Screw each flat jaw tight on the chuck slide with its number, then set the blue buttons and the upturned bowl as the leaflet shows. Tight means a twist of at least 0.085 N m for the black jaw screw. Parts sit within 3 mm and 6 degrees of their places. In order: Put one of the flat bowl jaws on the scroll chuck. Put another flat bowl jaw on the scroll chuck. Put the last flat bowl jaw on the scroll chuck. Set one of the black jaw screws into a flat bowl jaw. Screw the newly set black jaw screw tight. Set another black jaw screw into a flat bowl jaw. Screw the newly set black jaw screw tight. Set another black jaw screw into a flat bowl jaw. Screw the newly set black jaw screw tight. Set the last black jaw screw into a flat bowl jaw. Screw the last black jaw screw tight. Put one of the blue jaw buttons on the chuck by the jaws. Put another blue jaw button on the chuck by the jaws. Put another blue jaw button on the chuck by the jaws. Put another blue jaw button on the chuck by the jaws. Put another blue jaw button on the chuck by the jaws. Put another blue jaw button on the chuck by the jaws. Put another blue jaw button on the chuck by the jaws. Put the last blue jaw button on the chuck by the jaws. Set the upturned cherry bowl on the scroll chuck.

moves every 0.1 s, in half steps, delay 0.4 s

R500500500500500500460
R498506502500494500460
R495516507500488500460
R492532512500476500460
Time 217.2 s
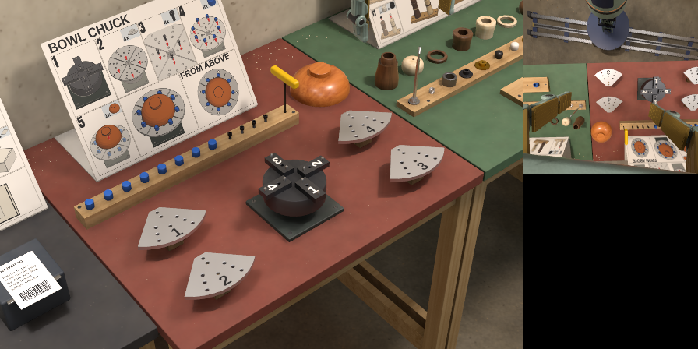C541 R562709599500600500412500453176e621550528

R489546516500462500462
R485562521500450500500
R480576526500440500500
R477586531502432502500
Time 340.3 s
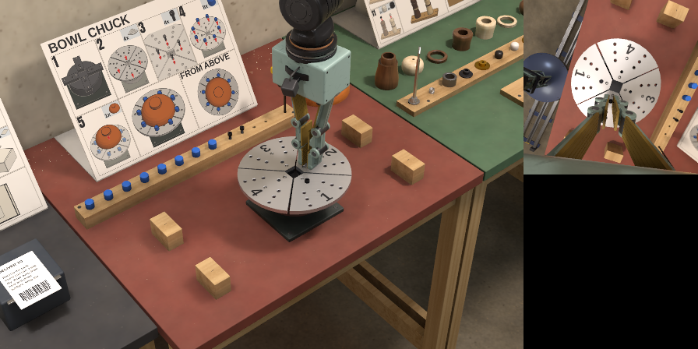C541 R519765575500600500434500575009e567577544

R502498500500582500500
R500498500500582500500
R500498500500556500500
R500498500500524500500
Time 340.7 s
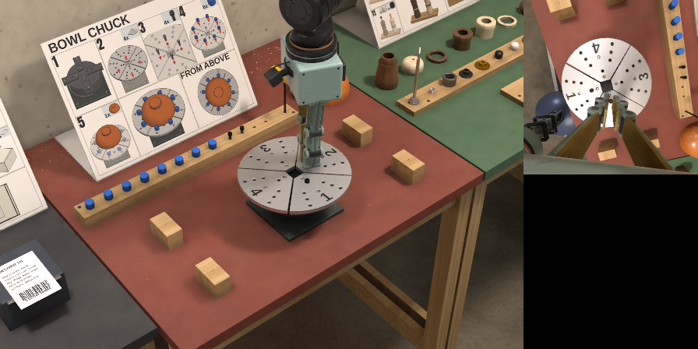C541 R520765574500600500489500599009e567577544

hold
hold
hold
hold
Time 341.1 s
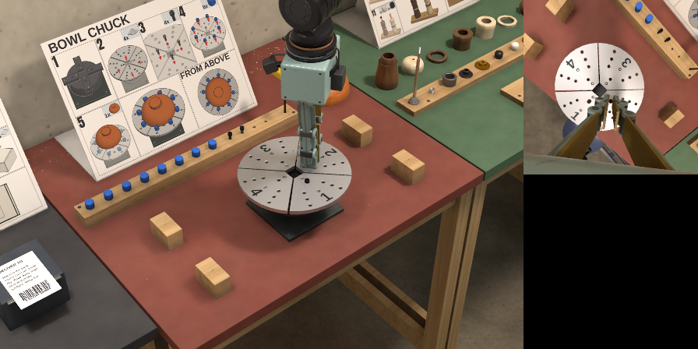C541 R519765574500600500530500595009e566577544

hold
R502496502
hold
hold
R500500500
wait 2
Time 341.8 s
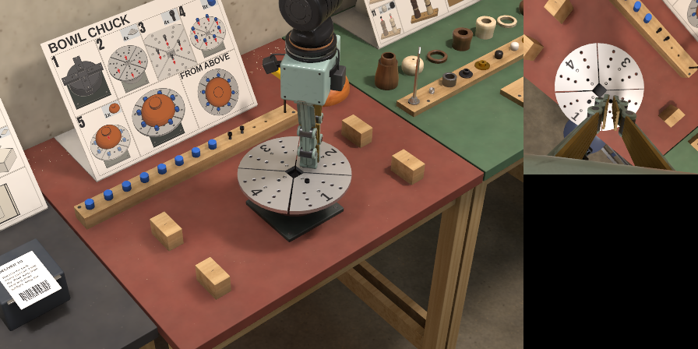C541 R519765574500600500529500596009e567577544

hold
R500500500500500500507
R502498500
R502496500
hold
R500500500500492500500
R500500500500462500500
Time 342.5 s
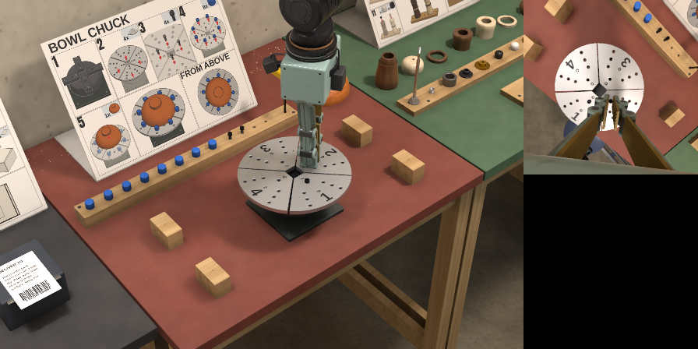C541 R520765574500600500530500596016e567577544

R500500500500432500500
R500500500500418500500
R498500500500416500500
R500500500500418500500
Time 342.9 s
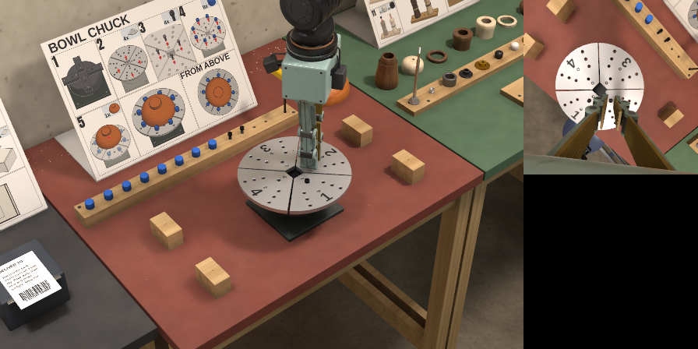C541 R520765574500600500519500598016e567577544

R500500500500418500500
R500500502500418500500
R500500500500416500500
R500500500500416498500
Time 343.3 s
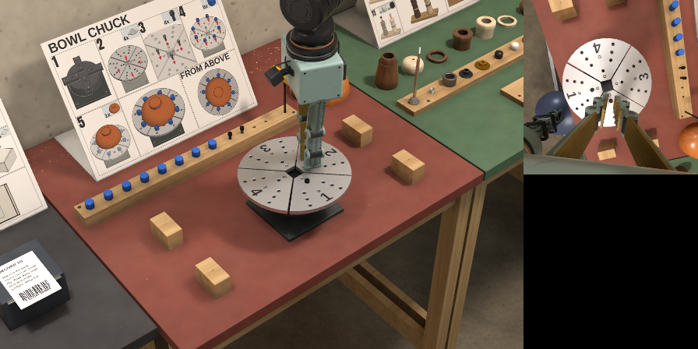C541 R520765574500600500459500591016e567577543

R500500500500418498500
R500500500500418500500
R500500500498416500500
R500500500500416500500
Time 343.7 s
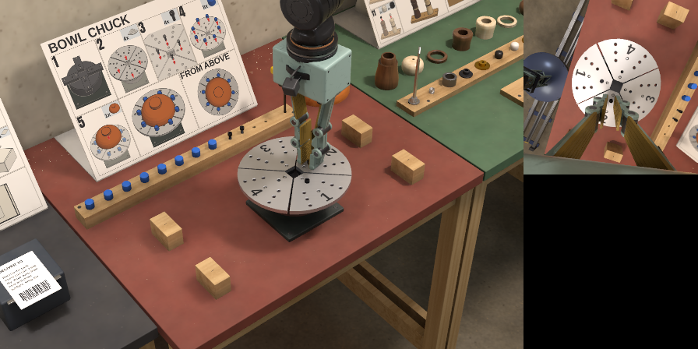C541 R520765575500600500414500551016e567577544

R500500502500418500500
R500500500500418500500
R500500500500418500500
R500500500500416500500
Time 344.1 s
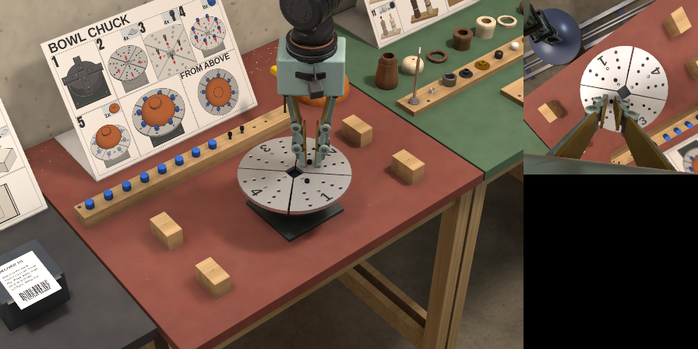C541 R519765575501600500400501492016e567577544

R500500500500416500500
R500500500500418500500
R500500500500418500500
R502498500500418500500
